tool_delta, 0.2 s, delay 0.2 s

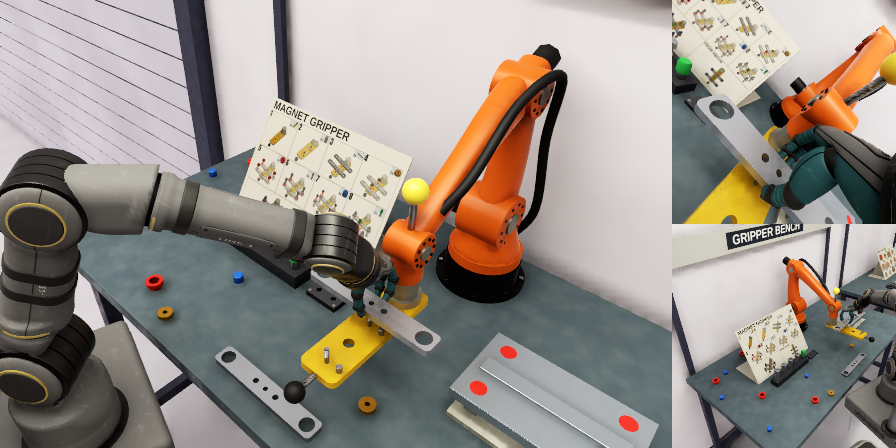R 63 591 593, 1 100 0, 67 -1 75, 33, tips 13 16 104, 18 61 105, 3 61 105. Base. Camera 782, 1 60 80, 100 -1 0

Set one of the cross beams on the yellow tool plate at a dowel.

R501499503500499500485t500518496i499490498m500494498 B500500500
